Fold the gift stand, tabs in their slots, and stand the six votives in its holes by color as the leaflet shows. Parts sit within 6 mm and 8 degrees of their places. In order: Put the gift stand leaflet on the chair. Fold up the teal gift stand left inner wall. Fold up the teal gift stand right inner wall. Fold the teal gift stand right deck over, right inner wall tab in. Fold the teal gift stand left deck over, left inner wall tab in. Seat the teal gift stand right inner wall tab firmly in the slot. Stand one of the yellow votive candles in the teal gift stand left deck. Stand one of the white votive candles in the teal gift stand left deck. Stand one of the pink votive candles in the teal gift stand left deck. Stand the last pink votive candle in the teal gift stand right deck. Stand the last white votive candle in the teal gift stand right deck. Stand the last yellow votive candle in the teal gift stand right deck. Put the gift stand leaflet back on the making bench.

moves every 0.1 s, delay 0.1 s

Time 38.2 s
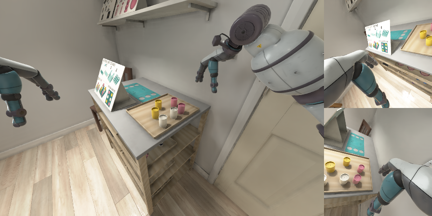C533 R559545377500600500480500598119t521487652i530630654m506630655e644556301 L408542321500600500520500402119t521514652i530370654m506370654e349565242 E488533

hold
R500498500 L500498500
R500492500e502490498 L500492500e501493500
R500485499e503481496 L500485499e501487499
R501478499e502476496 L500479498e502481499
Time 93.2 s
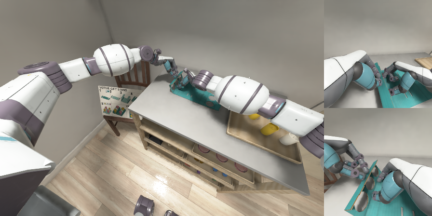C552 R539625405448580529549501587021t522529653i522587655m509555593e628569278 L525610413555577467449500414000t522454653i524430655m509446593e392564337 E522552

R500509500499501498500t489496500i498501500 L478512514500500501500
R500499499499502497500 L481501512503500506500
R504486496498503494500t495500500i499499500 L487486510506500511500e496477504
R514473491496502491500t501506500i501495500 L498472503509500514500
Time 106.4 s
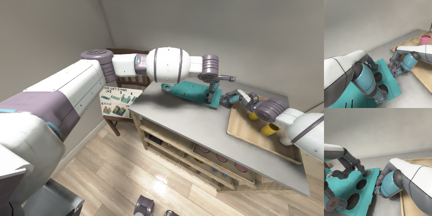C552 R599626367438570536551500586000t521546653i524570655m509554593e661564220 L581613369518598490451500413070t524501654i521376654m509446593e442559353 E522552

Lt498505498
Lt499502499
L499501504498499496500t500495501i500503501
L498503510494498490500t500492502i500507502
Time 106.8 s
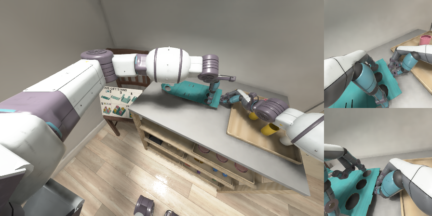C552 R599626367438570536551500586000t521546653i524570655m509554593e661564220 L581613369518598490451500413085t521514652i521371653m509446593e442559353 E522552

L498506515492498485500t500489501i500510501
L502506517491499483500t500489501i500507501
L504505514492500486500t500492500i500507500
L503504507495500491500i500508500
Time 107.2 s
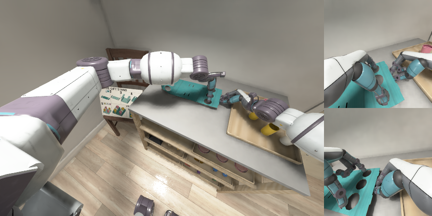C552 R600626366438570536551500586000t521546653i524570655m509554593e661564219 L583615374538590479453500412065t522499656i521381655m509446593e433568350 E522552

L501503503498499495500t500499498i500510500e493505497
Rt498498500 Lt500498499i500504500
L500500501500500499500t500496500i500503500
L500501500t500495500i500502500
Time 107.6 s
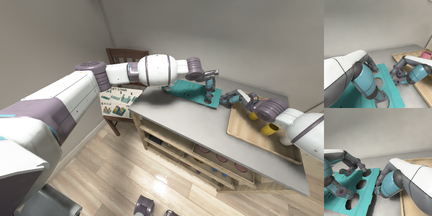C552 R599626367438570536551500586000t521546653i524570655m509554593e661564220 L583616375544587476453500412057t522496653i521391655m509446593e432569349 E522552

Lt500493500i500507500m500500499
Lt500499500i500501500m499500500
Lt500498500i500502500
Lt500496500i500504500m500500501
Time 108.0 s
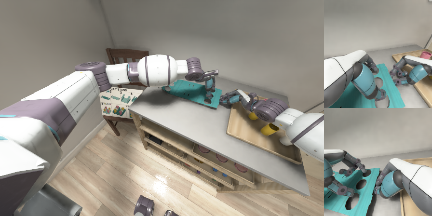C552 R599626367438570536551500586000t521546653i524570655m509554593e661564220 L583616375544587476453500412050t522491653i521395655m508446592e432569349 E522552

Lt500492500i500508500
Lt500490500i500510500
Lt499489500i500511500
Lt499490500i500505500
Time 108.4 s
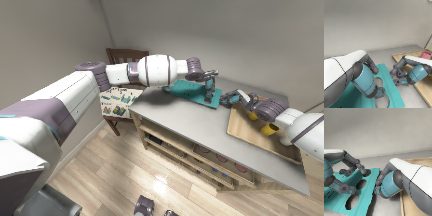C552 R599626367438570536551500586000t521546653i524570655m509554593e661564220 L583616375544587476453500412033t521480653i522406655m508446593e432569349 E522552

Lt500492500i501505500
Rt498497500 Lt500498500i500504500
Lt500501500i500502500
Lt501490498i501512498m500500498
